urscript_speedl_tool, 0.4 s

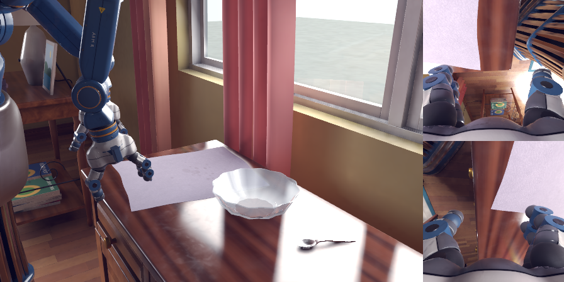R -207 411 828, 19 98 8, 81 -21 55, 92, tips 0 -58 116, 15 57 117, -15 57 117. L -310 394 1050, -7 100 1, -83 -5 -55, 115, tips 0 72 116, 15 -71 117, -15 -71 117. Camera 483, 0 35 94, 100 0 0

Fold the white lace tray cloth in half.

speedl(in_tool([-0.001, -0.014, 0.061, -0.01, 0.01, 0.04]), a=5) # right
rq_move(51) # right
set_thumb([0.000, 0.000, 0.000]) # right
set_index([0.000, 0.000, 0.000]) # right
set_middle([0.000, 0.000, 0.000]) # right
speedl(in_tool([0.008, -0.003, 0.062, -0.01, 0.00, 0.07]), a=5) # left
rq_move(0) # left
set_thumb([0.000, 0.000, 0.000]) # left
set_index([0.000, 0.000, 0.000]) # left
set_middle([0.000, 0.000, 0.000]) # left
